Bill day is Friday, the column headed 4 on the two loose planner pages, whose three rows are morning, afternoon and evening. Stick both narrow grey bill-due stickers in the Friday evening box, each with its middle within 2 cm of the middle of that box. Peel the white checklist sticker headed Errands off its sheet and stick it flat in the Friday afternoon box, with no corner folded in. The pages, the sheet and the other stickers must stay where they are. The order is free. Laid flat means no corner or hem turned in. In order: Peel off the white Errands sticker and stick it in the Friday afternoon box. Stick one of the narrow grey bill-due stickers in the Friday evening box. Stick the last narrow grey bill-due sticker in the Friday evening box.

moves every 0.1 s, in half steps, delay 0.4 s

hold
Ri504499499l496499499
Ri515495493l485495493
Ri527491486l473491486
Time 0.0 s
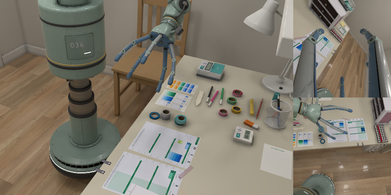C536 R502629462459555427414504551182t500400692i595469692m559581692r441581692l405469692e510545542

Ri530490483l470490483
Ri526491482l474491482
Ri517494486l483494486
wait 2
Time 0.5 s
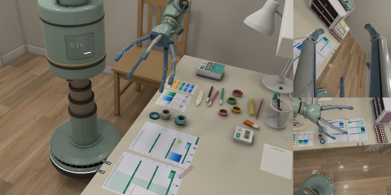C536 R502629462459555427414504551182t500400691i615462682m559581692r441581692l385462682e510545542

R502500501499502497500
R503506507499508490500t500506500m497495500r503495500
R507512514498514482500t500512500m493491500r507491500
R513516520495522471500t500511500m493491500r507491500
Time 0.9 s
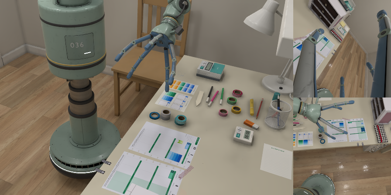C536 R502629462459555427414504551182t500400692i638455666m559581692r441581692l362455666e510545542

R514520526494528462500t500509500m494491500r506491500
R515524529492532457500t500506500m494491500r506491500
R515526531493534455500t500505500m494491500r506491500
R515526531493536455500t500506500m494491500r506491500
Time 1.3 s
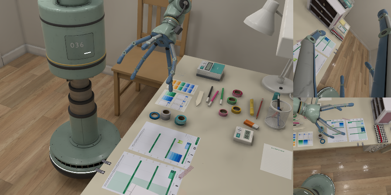C536 R503630464459557429419513557169t500409692i638455665m553574692r447574692l362455665e510545542

R514526530495538456500t500507500m494491500r506491500
R516528530496538459500t500508500m494491500r506491500
R516528530496538459500t500508500m493491500r507491500
R515528531496540459500t500508500m493491500r507491500
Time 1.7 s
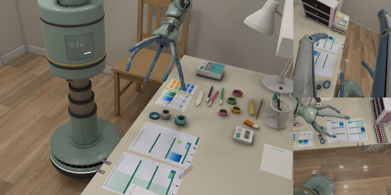C536 R506636470463566435443539572146t500418692i638455665m546563692r454563692l362455665e510544543

R515528531497542460500t500508500m493491500r507491500
R516530530498542463500t500509500m493491500r507491500
R516530530500544464500t500509500m493491500r507491500
R515528529500544464500t500509500m493490500r507490500
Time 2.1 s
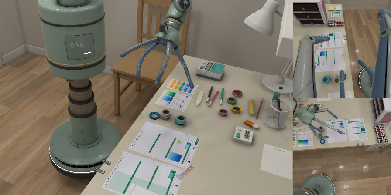C536 R510642477467574442480555581121t500428692i638455665m537552692r463552692l362455665e510544544

R516528530499544466500t500509500m493490500r507490500
R516530530499546466500t500509500m493490500r507490500
R516532530500548467500t500512500m493490500r507490500
R515530529501548469500t500512500m493490500r507490500
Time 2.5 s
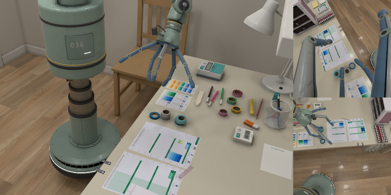C536 R514649484471582450522556580094t500439692i638455665m529540692r471540692l362455665e510544543

R516530530502548471500t500512500m492490500r508490500
R516532530502550471500t500513500m492490500r508490500
R515532529501550472500t500513500m492489500r508489500
R515532529502550475500t500513500m496495500r504495500
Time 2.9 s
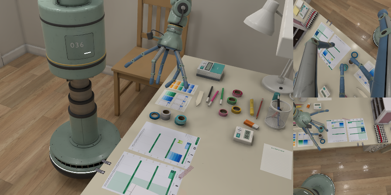C536 R517656491476588458560547565065t500453692i638455665m520528692r480528692l362455665e510545543

R514532530504550476500t500513500m496495500r504495500
R514534530504552476500t500513500
R514534530504552476500t500504498i500500501m497495498r503495498l500500501
R516534530504552479500t500512495i497501503m492489495r508489495l503501503
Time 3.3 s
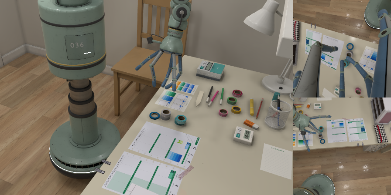C536 R521663498481592467587532537033t500469692i638455665m511515692r489515692l362455665e511548542

R516534530506552480500t500501500i500500501m500500499r500500499l500500501
R516534530506554480500t500510498i496501503m497496498r503496498l504501503
R515534529505554482500t500514495i491503507m493491495r507491495l509503507
R515536529506554483500t500518492i491503508m491488494r509488494l509503508
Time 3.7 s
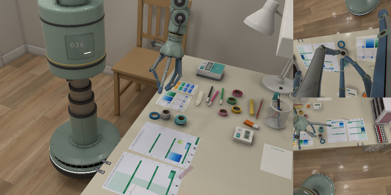C536 R524670505485596475599515501017t500482691i639455665m507510691r493510691l361455665e511551540

R513540528506552483500t500492504i505498496m504506503r496506503l495498496
R512546525505546484500
R510552521505538489500
R506552513503522492500t500497501
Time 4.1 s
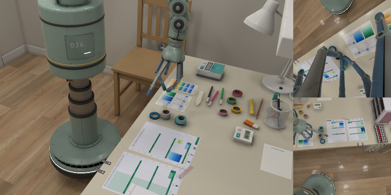C536 R528678512490598483593503463000t500496686i631457671m504506688r496506688l369457671e512555539

R502544504501508496500
R497528501
hold
R500500500
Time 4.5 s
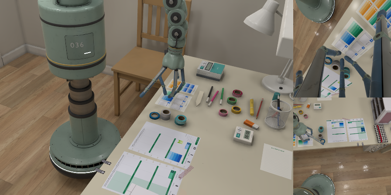C536 R531688517494599489576497436016t500486691i638455666m508511691r492511691l362455666e513563537

hold
hold
R499502502
R499506502
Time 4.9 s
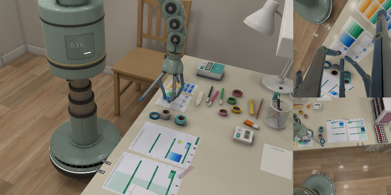C536 R531693517496599489575496435016t500486691i638455666m508512692r492512692l362455666e513568536

R500510500
R500512500
R499512502
R499512502
R500510500
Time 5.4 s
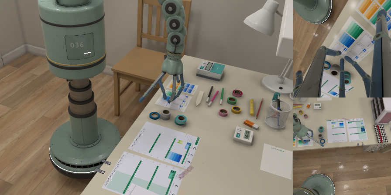C536 R531694518496599489576496435016t500486691i638455666m508512692r492512692l362455666e513568536

R500510500
R500512500
R499514502
R500512500
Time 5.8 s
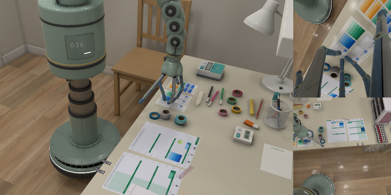C536 R531696518496599489576496435016t500486691i638455666m508512692r492512692l362455666e513571536

R500512500
R500512500
R500500500
Rt500500501
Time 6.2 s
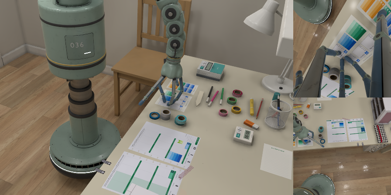C536 R531699518496599489576496435016t500486691i638455666m508512692r492512692l362455666e513573536

hold
hold
hold
hold
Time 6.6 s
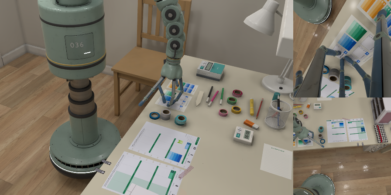C536 R531699518496599490576496435016t500485691i638455666m508512691r492512692l362455666e513574535

hold
R498504499
R498506499502502501500
hold
Rt500495500m502503500r498503500
R493504500t500494500
R488504500t500492500m504505500r497504500
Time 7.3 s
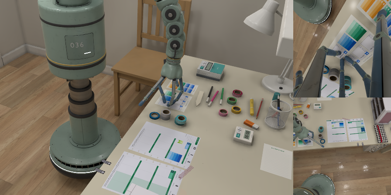C536 R531699518496599489576496435017t500486691i638455666m509512691r492512692l362455666e513574535

R487504501t500490501m505507501r497504500
R489504502t500490501m506508501r497504500
R489504502t500487502m508510502r496505500
R486506503t500488502m508511502r497505500
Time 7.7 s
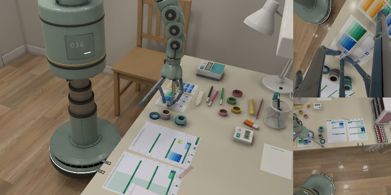C536 R530699518495599490575497434020t500484691i638455666m509513691r490514692l362455666e513574535

R486506503t500485502m509513502r496506500
R489506502t500486502m509512502r497505500
R489506502t500484501m510513501r496505500
R489506502t500485501m510513501r497505500
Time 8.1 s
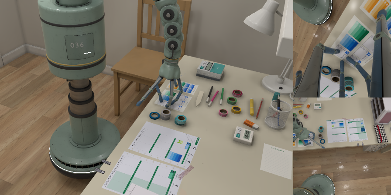C536 R528699518496599490575497434033t500476690i638455666m513518690r487519692l362455666e513573535

R489506502t500484501m510514501r496505500
R493504503m509513502
Rt500493501m505507502r501498500
R497496501t500502500i499500501m500499501l501500501
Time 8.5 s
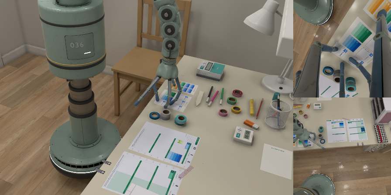C536 R526699518495599490575497434052t500467691i638455666m519526690r482525692l362455666e512572535

R497482501t500505500i498501502m498497501l502501502
R497468498
R494456498i501500499m499499500r495507500l499500499
R496462499
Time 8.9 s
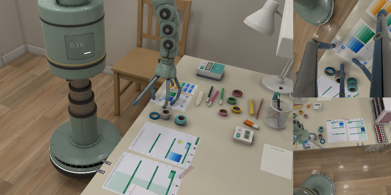C536 R524699518495599490575497434071t500454691i638455666m525535690r479529692l362455666e512572535

hold
R503494499
hold
hold
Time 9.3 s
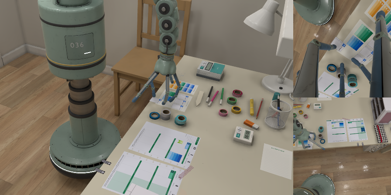C536 R523693518496599490575497434064t500459691i637456667m523532691r480527692l363456667e511566536

R496514509t500502500m498498500r502497500
R492528516498500499500t500508500m495493500r505493500
R492532516t500511500m493490500r507490500
R495526511498502499500t500511500m493490500r507490500
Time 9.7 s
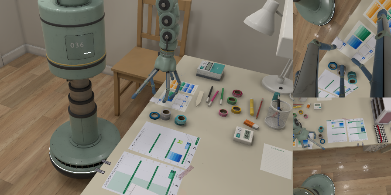C536 R523690518495599490575497434069t500459691i638455665m524533691r476533692l362455665e511563537

R498524506t500511500m493490500r507490500
R499522504t500511500m493490500r507490500
Rt500511500m493491500r507490500
R500504500t500504500m497496500r503495500
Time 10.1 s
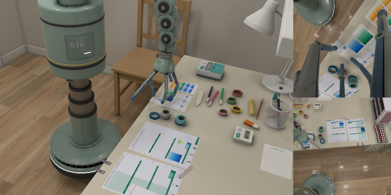C536 R522695521495599489575496434055t500466691i638455665m520527691r480527692l362455665e511567539

Rt500504500m498497500r502497499
Rt500503499i499500501m498498499r502497499l501500501
Rt500511496i496501504m494492496r506492496l504501504
Rt500517493i492503507m490487494r510486494l508503507
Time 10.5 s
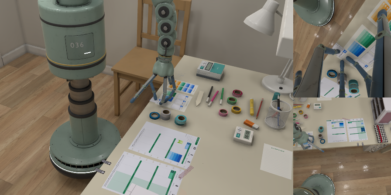C536 R522699522495599489575496433025t500481691i638455665m511515691r489515692l362455665e512571539

R501502498t500497502i500500499m501502501r499502501l500500499
R501504498t500492505i504499496m503505503l496499496
R498506499t500490505m504505503
R498506499t500495502m503504502r497504501
